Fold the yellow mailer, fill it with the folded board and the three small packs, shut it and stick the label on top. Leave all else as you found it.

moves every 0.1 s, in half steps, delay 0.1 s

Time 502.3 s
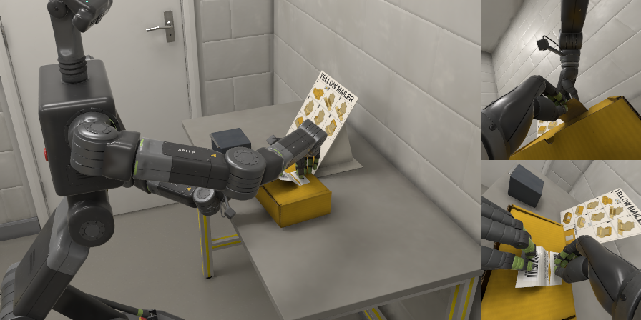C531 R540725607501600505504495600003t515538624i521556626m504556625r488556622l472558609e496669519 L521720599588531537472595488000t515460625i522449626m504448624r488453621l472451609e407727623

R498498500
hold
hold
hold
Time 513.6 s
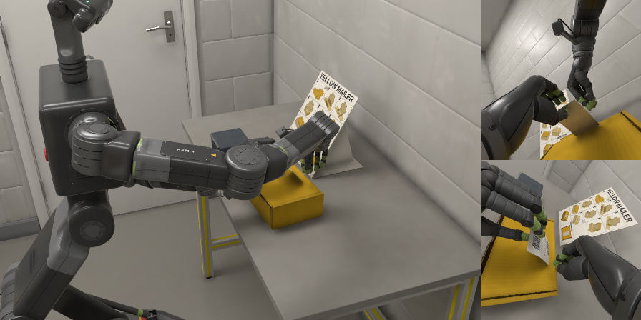C531 R543715596496600502504498600000t515545623i523551625m504550625r488551622l472553609e497664513 L522707601585537537466593485016t515469625i521438625m504438625r488437621l473435609e408727623

hold
R498498502 L498500500
R496498504 L496502498
R495498507500500502500 L492504499498500500500
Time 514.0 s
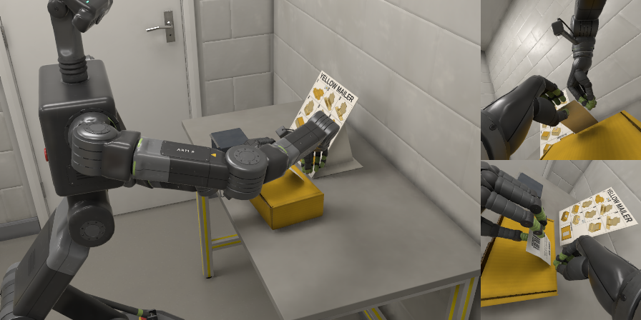C531 R543715596496600502504498600000t515545623i523551625m504550625r488551622l472553609e497664513 L522708600585537537466593485016t515469624i521438625m504438625r488437621l473435609e408727623

R493498509 L488504499e497500506
R491500509 L488506497498500502500
R491502509 L488508497
R491504511498502500500 L488510497498500504500
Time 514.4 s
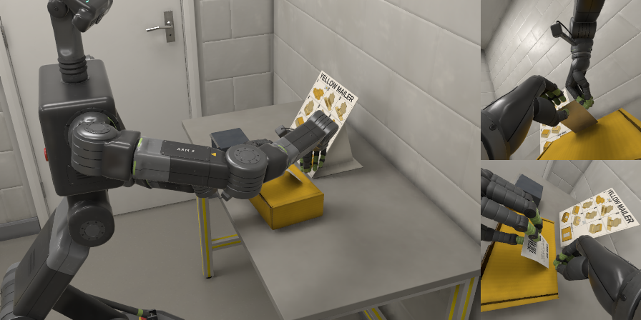C531 R542716597495600502504498600000t515545623i523551625m504550625r488551622l472553609e497664514 L520709600585538537465592484016t515469624i521438625m504438625r488437621l473435609e407727623

R491504511 L488510497497500506500
R489502511 L490512497497500508500
R489504511 L492512497497500508500
R489504511 L492512499497500508500
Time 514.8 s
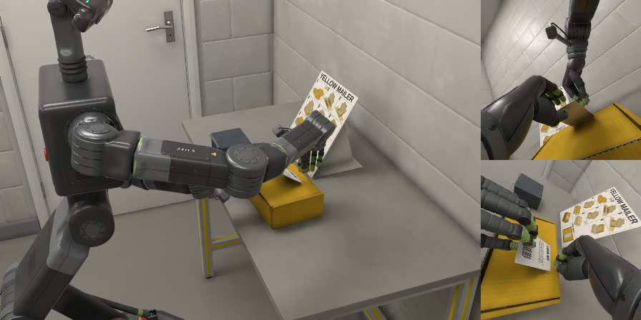C531 R541717599495600501505499600000t515545623i523551625m504550625r488551622l472553609e497665515 L518712599583543536461590483016t515469624i521438625m504438625r488437621l473435609e405728622

R489506511 L494512499495500511500
R487504511500500502500e501496506 L494512501495500511500e498502498
R487504511 L496510498493500513500e505500506
R489502511 L498510500495500513500t500501500
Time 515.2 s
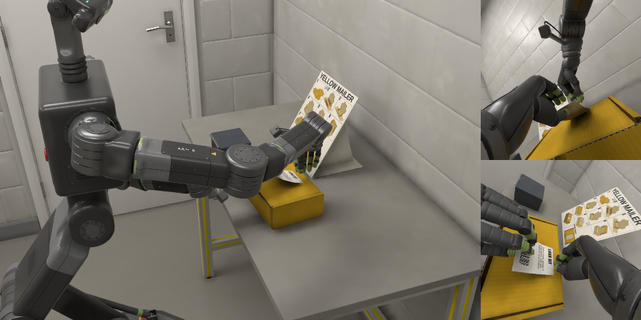C531 R539718601494600501505499600000t515545623i523551625m504550625r488551622l472553609e497665515 L517715599580550535455587480016t515469624i521438625m504438625r488437621l473435609e403728621

R489504511498500500500 L498508500495502513500e507498505
R489504511 L498508502495500513500
R489504509 L498508502493500513500
R489504509 L500510500493500513500e508498499
